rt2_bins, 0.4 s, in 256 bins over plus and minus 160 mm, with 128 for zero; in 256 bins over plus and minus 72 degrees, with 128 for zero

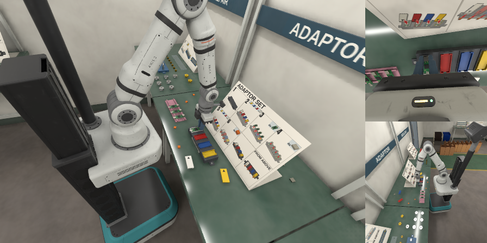R 417 -49 846, 0 0 -100, -20 -98 0, 12. Base. Camera -18 -500 1480, 40 59 -70, 86 -51 7

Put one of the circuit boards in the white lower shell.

0 128 128 127 128 128 128 192 128 128 128
